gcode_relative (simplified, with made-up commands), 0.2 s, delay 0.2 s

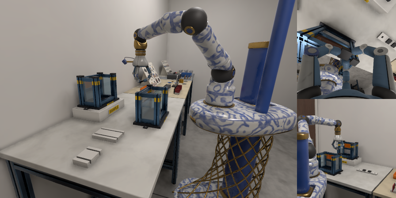R 468 -171 205, 1 0 -100, -51 -86 0, 31, tips 0 -23 132, 20 11 132, -22 11 133. Base. Camera 603 699 355, -20 -94 -28, -98 20 1

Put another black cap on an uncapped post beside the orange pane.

G91 G1 X5.1 Y43.1 Z8.3 A0.0 B0.0 C0.0 S16.3
